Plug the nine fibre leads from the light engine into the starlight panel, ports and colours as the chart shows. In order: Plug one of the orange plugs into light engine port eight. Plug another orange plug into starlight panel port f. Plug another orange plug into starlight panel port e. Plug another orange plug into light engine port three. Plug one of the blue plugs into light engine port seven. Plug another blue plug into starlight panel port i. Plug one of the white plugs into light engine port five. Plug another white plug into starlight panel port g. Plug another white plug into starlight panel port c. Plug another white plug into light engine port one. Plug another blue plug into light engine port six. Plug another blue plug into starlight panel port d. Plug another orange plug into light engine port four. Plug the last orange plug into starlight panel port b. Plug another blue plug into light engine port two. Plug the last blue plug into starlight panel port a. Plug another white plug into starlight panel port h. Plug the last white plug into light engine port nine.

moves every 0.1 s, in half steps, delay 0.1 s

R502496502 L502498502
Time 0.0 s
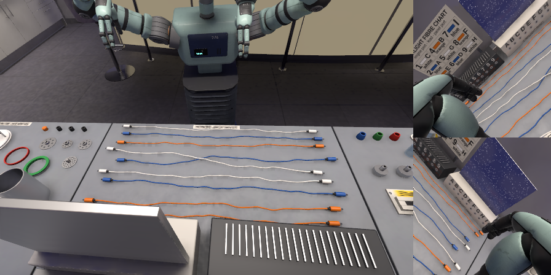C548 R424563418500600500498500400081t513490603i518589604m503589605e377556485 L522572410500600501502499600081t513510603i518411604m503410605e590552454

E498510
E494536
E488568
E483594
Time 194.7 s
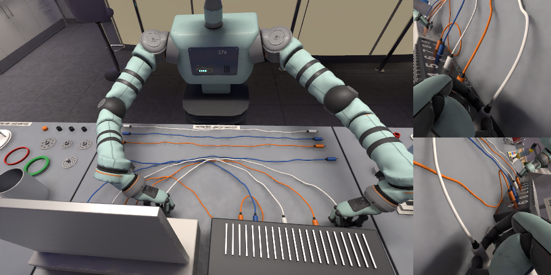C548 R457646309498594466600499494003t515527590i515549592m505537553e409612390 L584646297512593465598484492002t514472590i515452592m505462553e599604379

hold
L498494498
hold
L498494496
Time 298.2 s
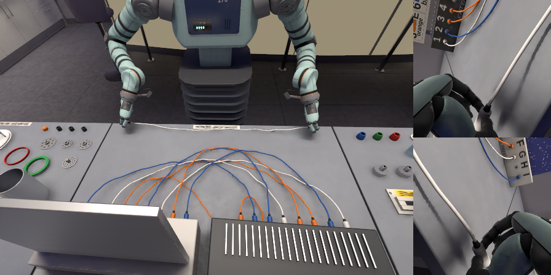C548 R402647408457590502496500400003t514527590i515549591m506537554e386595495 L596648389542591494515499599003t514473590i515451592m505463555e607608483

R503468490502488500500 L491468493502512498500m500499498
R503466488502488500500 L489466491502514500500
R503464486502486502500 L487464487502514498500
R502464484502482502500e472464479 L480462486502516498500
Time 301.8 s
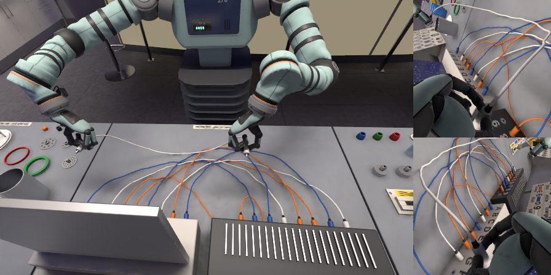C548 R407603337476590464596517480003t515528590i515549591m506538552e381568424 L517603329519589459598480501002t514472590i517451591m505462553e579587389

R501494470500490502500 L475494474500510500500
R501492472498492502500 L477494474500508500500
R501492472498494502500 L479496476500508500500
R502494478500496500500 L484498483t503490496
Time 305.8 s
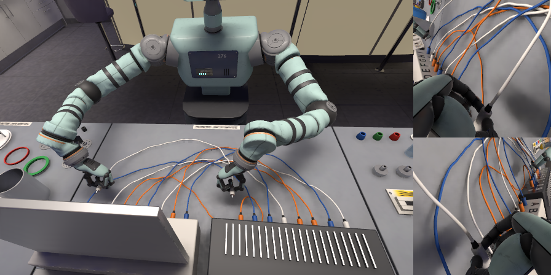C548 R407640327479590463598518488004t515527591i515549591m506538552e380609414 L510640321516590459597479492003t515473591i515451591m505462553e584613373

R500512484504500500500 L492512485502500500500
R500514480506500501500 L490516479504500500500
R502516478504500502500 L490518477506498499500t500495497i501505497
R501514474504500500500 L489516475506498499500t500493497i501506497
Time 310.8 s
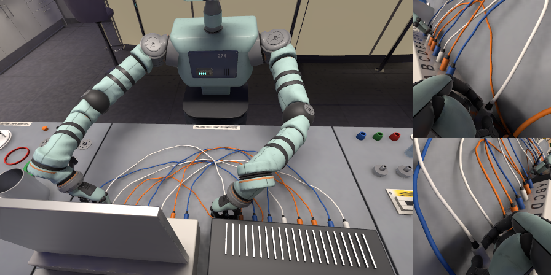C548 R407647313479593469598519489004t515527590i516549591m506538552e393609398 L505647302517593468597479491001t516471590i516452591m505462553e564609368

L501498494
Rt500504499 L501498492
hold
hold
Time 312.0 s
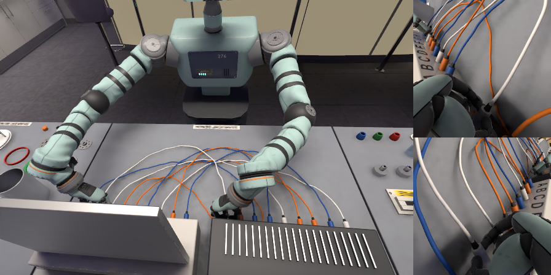C548 R406647313479593469598519489004t514527591i516549591m506538552e393609399 L505647303517593468597479491001t514471590i516452591m505462553e565610368

hold
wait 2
Rt500506498i501494497
R504492502498502500500t500507497
R504492500496504500500i501493496
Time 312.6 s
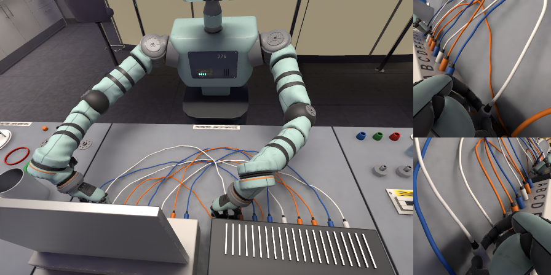C548 R407647313479593469598519489004t514527591i515549591m506538552e392609399 L505647303517593469597479491001t514471590i515452591m505462553e565610368

R504492498496506502500t501507497
R504492496t501508497i501492496
R503494494t501510496i502491495
Rt501511495i502490494
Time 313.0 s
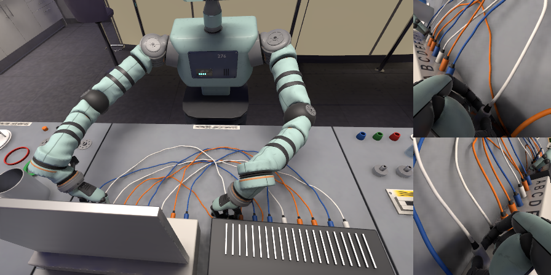C548 R407646312477592468597519486003t514527590i515548591m506538552e393609398 L505647303517593469597479491001t514471590i515452591m505462553e565610369

R502498500t501513494i502489493
R502498500t502514493i503488492
R504496498t502516493i502486491
R504496498t502515493
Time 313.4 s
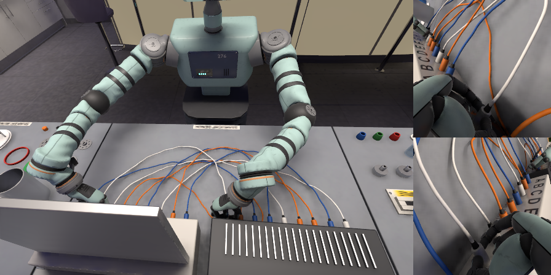C548 R406646311477592468597519486003t514528590i516548591m506538552e393609398 L505647303517593469597479491001t514471590i515452591m505462553e565610369

R504494496
R504496498
hold
R502496504 L502496504
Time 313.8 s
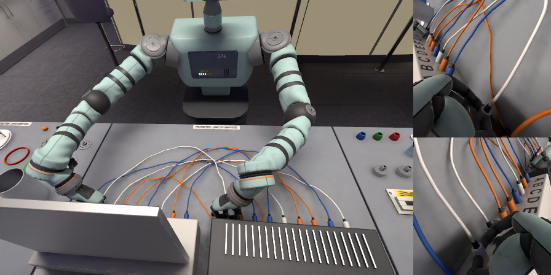C548 R406646310478592468597519486002t514528590i517548591m506538552e394608397 L505647303517593469597479491001t514471590i515452591m505462553e565610368

hold
L502496504
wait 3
R504496504
R506498503
R506498501 Lt503489495i503513491
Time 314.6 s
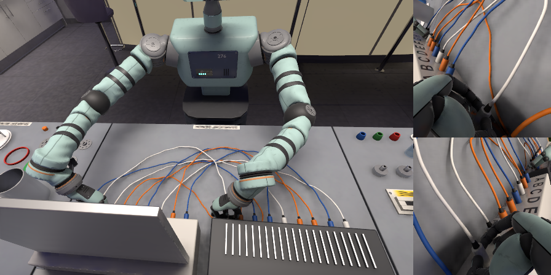C548 R406646310477592468597519486002t514528590i517548592m506538552e394608397 L505647303517593469597479491001t514471590i515452591m505462553e565610368

R504498500 Lt503491496i503512492
R504498498 Lt503489495i503513491
Lt503487494i503514490
R504498496
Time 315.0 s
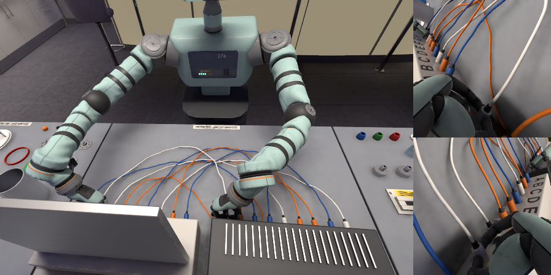C548 R406646310478592468597519486002t514528590i517548592m506538552e394608397 L505647303517593468597479491002t514471590i515452591m505462553e565610368

R503498494 Li503515489
R503498494
R503498494 L502498504
R503500492
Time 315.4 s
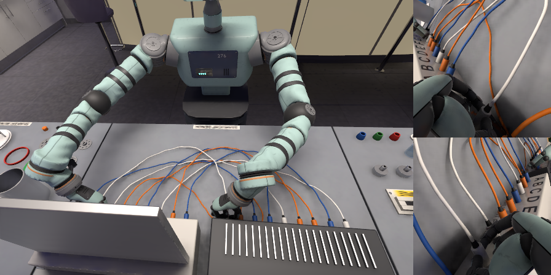C548 R406646309478592468597519486002t515528590i517548592m506538552e395608396 L505646303517593468597479491001t514471590i516452591m505462553e565610368

R503500492
R505500491
R505500491
hold
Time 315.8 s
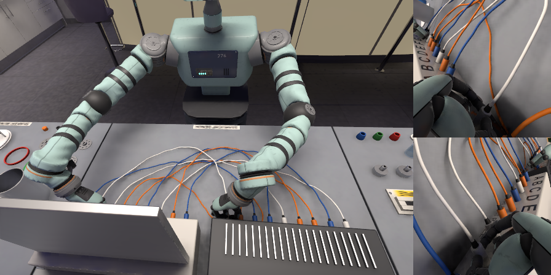C548 R406646308478592468597518486002t515528590i517548591m506538552e396608395 L505646303517593468597479491001t514471590i516452591m505462553e565610368

R505500493
R504498502500500500500t502514494i502486490 L502498502
Rt501515492i501487491
R504498500500502502500
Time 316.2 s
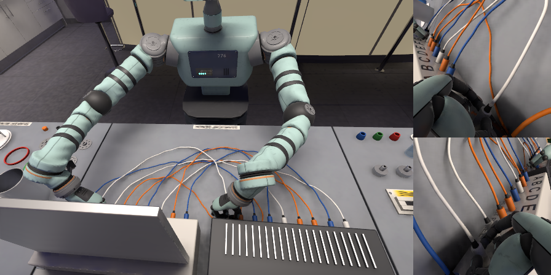C548 R406646308479592467598518487003t515528590i516548592m506538552e396608395 L505647303517593469597479491001t514471590i516452591m505462553e565610368

hold
hold
hold
R506500501
R507500505
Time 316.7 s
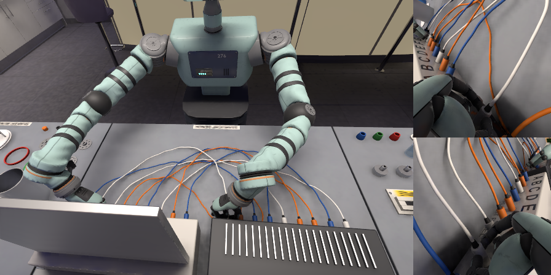C548 R406646308479592468597518486003t515528590i516548592m506538552e396608395 L505647303517593468597479491001t514471590i516452591m505462553e565610368

R507500507 Lt503488495i502513490
R507500507 Lt503493498i501509494
L504496502t502495499i500507496
R505500508
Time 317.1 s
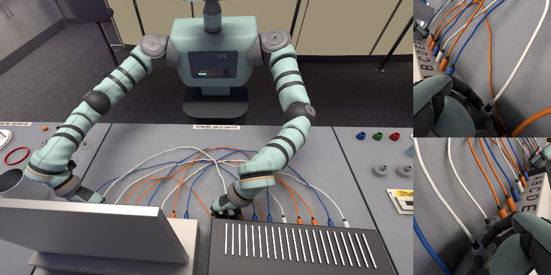C548 R406646309479592468597518486003t514528590i516548592m506538552e395608396 L505647303517593469597479491002t515472590i515452591m505462553e565610368

Lt502494498i502508495
Lt502492497i502510494
R507498505 Lt502490496i502511493
Lt502489495i503512492
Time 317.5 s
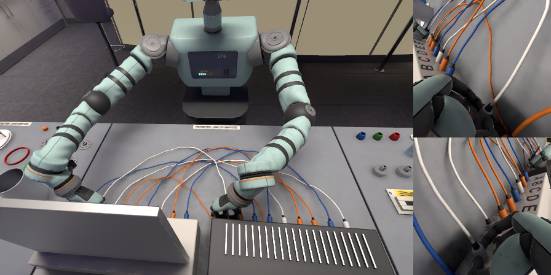C548 R406646309478592468597518486002t513528590i516548592m506538552e395608396 L505647303517593468597479491002t515472591i515452591m505462553e565610368

Lt502487494i502513491
Rt503515493i502487492 Lt501489495i500512492
Lt501490496i502510493
L504496504t502489495i502512492
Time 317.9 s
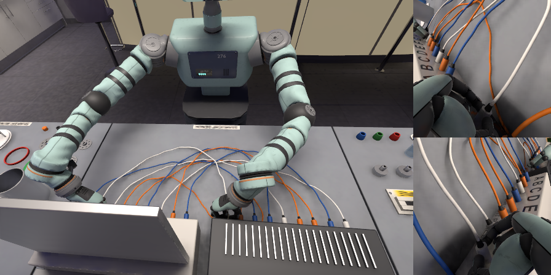C548 R406647309478592468597518486000t513529589i516546591m506538552e395608396 L505647303517593468597479491002t515472591i516452591m505462553e565610368

Lt502490496i501511493
Lt502492496i500509494
R502496504 Lt502491496i500510494
hold
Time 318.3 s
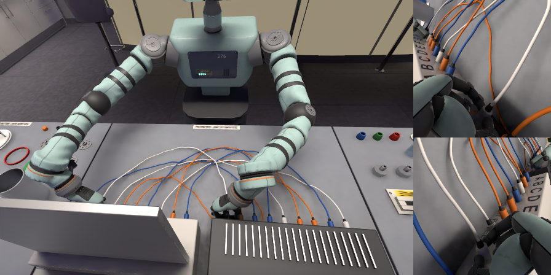C548 R406647309478592468597518486000t513529590i516546591m506538552e395608396 L505647303517593468597479491002t516472591i520453591m505462553e565610368

R504494504
hold
R502496504
hold
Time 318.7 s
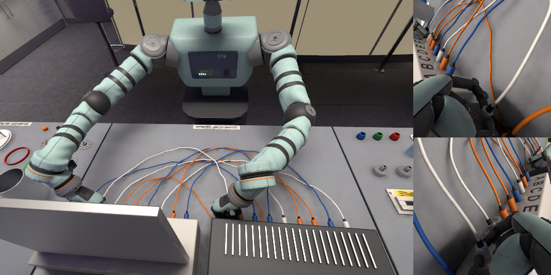C548 R406647309478592468597518486000t514529590i516546591m506538552e395608396 L505647303517593468597479491002t516473591i521454590m505462553e565610368

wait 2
Rt503511495i502490494 Lt502492497
R504494504t501504498i501496498 Lt501497499i497505497
R507494505t500499500i500501500 Lt500501500i500499500
Rt500499500 Lt500501500
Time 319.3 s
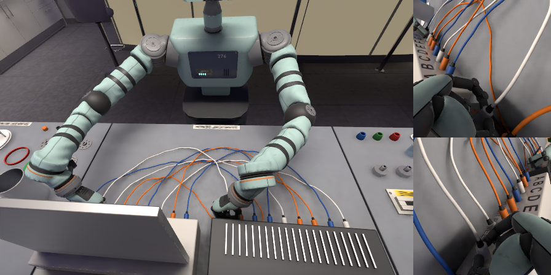C548 R406646309478592468597518486001t514529590i516546592m506538552e395608397 L505646303517593468597479491003t516474591i521454590m505462553e565610368

Rt500499499i500502499 Lt500501500i501498500
Rt500498499i499502499 Lt500502500i501498500
Rt500496500i499506499m500500502 Li500495500m500501503
Rt501495501i499508500m500499505 Li497494501m500501505
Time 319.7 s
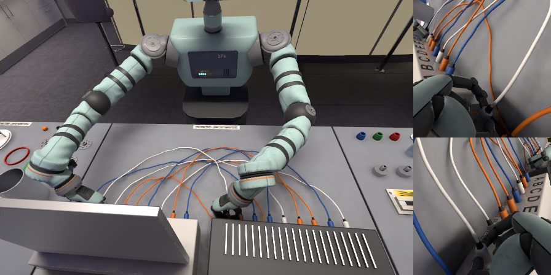C548 R406646310478592468597518486004t513526590i515548591m506538552e395609397 L505647303517593468597479491006t515476591i522451591m505462553e565610368

Ri499509500 Lt499502500i497496501
Rt501500500m500500505
Rt501502500i499507501m500500505 Lt499501499i499501500
R506496501500502502500t501503500 L502496502
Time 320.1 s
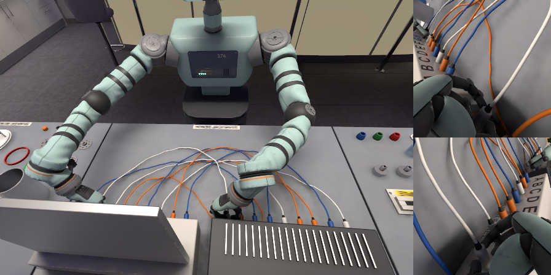C548 R406646310478592468597518486010t514522590i515553590m506537558e395608397 L505646303517593468597479491010t515477591i519446592m505463557e565610368

R508494501i499506501m499499503 L502494502
R511484507i499506502 L501484508t500499500i499500500m500500501
R513474513 L499474514t501498500i498499500m500500503
R512464519m500500501 L498464520t500498500m500500504
